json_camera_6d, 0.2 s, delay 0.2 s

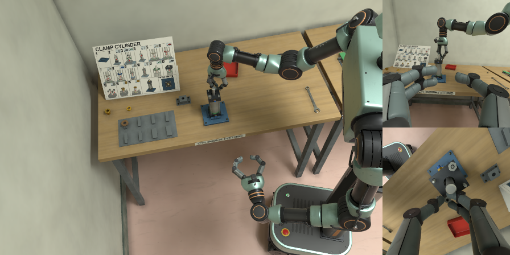R 127 -197 1635, 9 54 84, -89 -33 31, 4, tips 0 -12 146, 12 9 147, -12 10 147. L 222 118 1379, -17 -87 46, 98 -19 2, 29, tips 0 24 129, 12 -23 131, -12 -23 131. Base. Camera 2317, -9 -54 -84
{"right": {"position": [0.127, -0.197, 1.635], "rotation": [-0.445, 0.772, -0.455, -0.892, -0.332, 0.308], "gripper": 0.004, "thumb": [0.000, -0.012, 0.146], "index": [0.012, 0.009, 0.147], "middle": [-0.012, 0.010, 0.147]}, "left": {"position": [0.222, 0.118, 1.379], "rotation": [-0.072, -0.451, -0.890, 0.982, -0.188, 0.016], "gripper": 0.029, "thumb": [0.000, 0.024, 0.129], "index": [0.012, -0.023, 0.131], "middle": [-0.012, -0.023, 0.131]}, "base": [0.000, 0.000, 0.000]}

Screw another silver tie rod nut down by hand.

{"right": {"position": [0.127, -0.196, 1.636], "rotation": [-0.767, 0.572, -0.290, -0.635, -0.615, 0.467], "gripper": 0.000, "thumb": [0.000, -0.002, 0.142], "index": [0.012, 0.003, 0.145], "middle": [-0.012, 0.005, 0.145]}, "left": {"position": [0.222, 0.118, 1.379], "rotation": [-0.071, -0.451, -0.889, 0.982, -0.188, 0.017], "gripper": 0.029, "thumb": [0.000, 0.024, 0.129], "index": [0.012, -0.022, 0.131], "middle": [-0.012, -0.023, 0.130]}, "base": [0.000, 0.000, 0.000]}
